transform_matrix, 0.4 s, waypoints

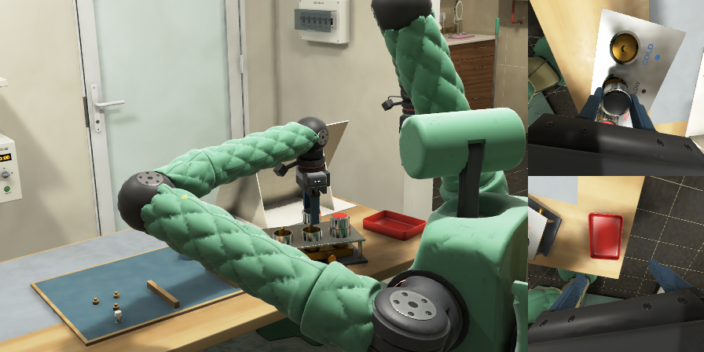R 399 -559 213, 0 0 -100, 9 -100 0, 110. L 525 -227 123, 0 0 -100, 74 -68 0, 46. Camera -335 1214 737, 55 -79 -29, -83 -56 -3
right matrix: 0.996 0.092 0.005 0.399 0.092 -0.996 0.000 -0.559 0.005 0.001 -1.000 0.213; gripper: 0.110
left matrix: 0.676 0.737 0.000 0.525 0.737 -0.676 0.002 -0.227 0.002 -0.002 -1.000 0.123; gripper: 0.046

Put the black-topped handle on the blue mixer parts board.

right matrix: 0.996 0.092 0.005 0.398 0.092 -0.996 0.000 -0.559 0.005 0.001 -1.000 0.214
left matrix: 0.676 0.737 0.000 0.535 0.737 -0.676 0.002 -0.221 0.002 -0.001 -1.000 0.159; gripper: 0.036
